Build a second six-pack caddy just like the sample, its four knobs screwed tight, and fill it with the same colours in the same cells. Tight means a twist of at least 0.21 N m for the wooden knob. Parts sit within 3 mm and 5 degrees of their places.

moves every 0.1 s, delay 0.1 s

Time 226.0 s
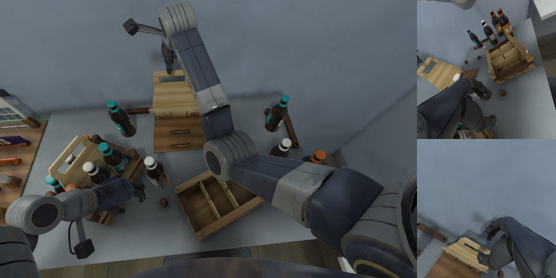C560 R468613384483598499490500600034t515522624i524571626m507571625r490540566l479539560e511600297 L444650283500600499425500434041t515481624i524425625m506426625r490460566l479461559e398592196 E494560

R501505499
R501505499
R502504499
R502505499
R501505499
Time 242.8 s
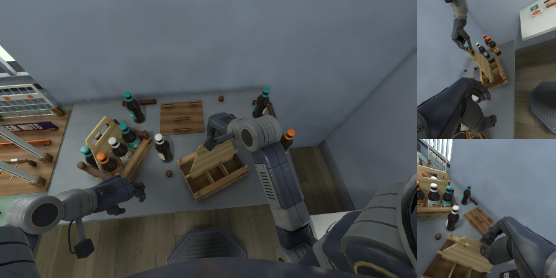C560 R503642332482598499461493592001t514536624i523551626m505553624r490543556l478542551e552630247 L443650284500600499425500434041t515481624i524425625m506426625r490460566l479461559e398592196 E494560

R501502499
R501503499
R501503498
R501503498
R501503499
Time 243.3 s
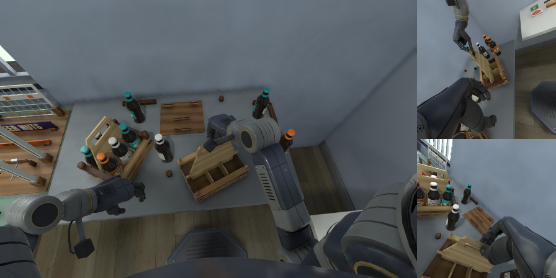C560 R503644332482598499461493592001t514536624i523551626m505553624r490543556l478542551e553630246 L443650284500600499425500434041t515481624i524425625m506426625r490460566l479461559e398592196 E494560

R501503499
R501502499
R501502499
R501502499
R501502499
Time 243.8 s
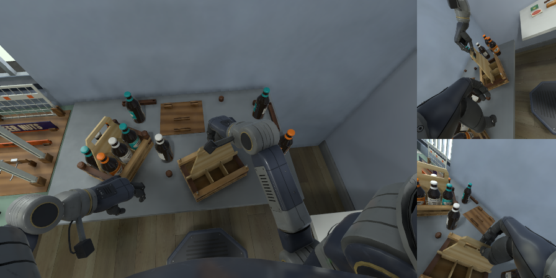C560 R503646332482598499461494592001t514536624i523551626m505553624r490543556l478542551e553630245 L443650284500600499425500434041t515481624i524425625m506426625r490460566l479461559e398592196 E494560

R501503499
R501503499
R501503499
R501504499
R501499499
